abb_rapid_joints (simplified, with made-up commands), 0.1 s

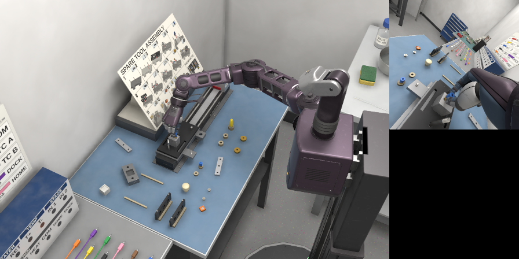R joints 67 48 -77 65 117 -62 -71, 552 -220 981, 1 7 -100, 27 96 7, 1, tips 13 29 105, 13 49 106, 5 37 56, -8 35 50, -18 34 45. Torso joints 774. Base. Camera 199 943 2391, 15 -64 -75, -98 -21 -2
MoveAbsJ [67.3,48.1,-77.1,65.4,117.3,-61.9,-71.3], v10, fine, tool0;
g_MoveTo 1.1;
Set_thumb [12.6,29.1,104.6];
Set_index [13.2,48.6,105.9];
Set_middle [5.2,37.0,55.9];
Set_ring [-8.1,34.8,49.6];
Set_little [-17.7,33.6,44.7];
Set_torso [774.3];
Set_base [0.0,0.0,0.0];

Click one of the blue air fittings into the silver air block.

MoveAbsJ [66.9,47.9,-76.9,64.8,117.4,-61.9,-71.9], v30, fine, tool0;
g_MoveTo 0.0;
Set_thumb [13.3,35.7,102.4];
Set_index [14.2,41.6,103.7];
Set_middle [5.1,36.9,56.4];
Set_ring [-8.2,34.9,49.5];
Set_little [-17.3,33.7,45.4];
Set_base [-0.1,0.0,0.0];
